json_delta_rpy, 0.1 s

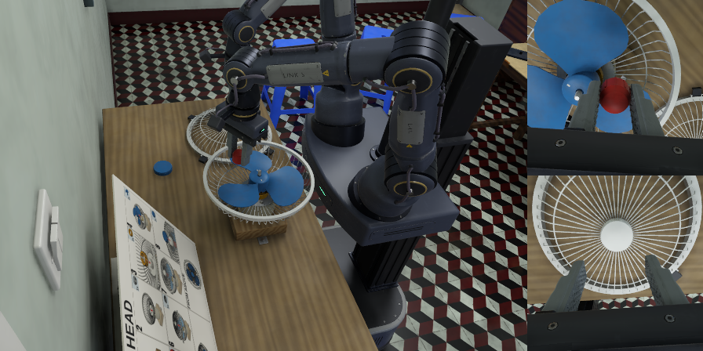R 357 -233 932, 1 1 -100, 1 -100 -1, 59. L 422 74 1003, 1 0 -100, 58 -82 1, 29. Base. Camera 623 794 1678, -25 -67 -70, -96 27 9

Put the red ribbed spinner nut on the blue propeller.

{"left": {"position": {"x": -10.6, "y": 5.2, "z": -5.1}, "grip": 0.10}}
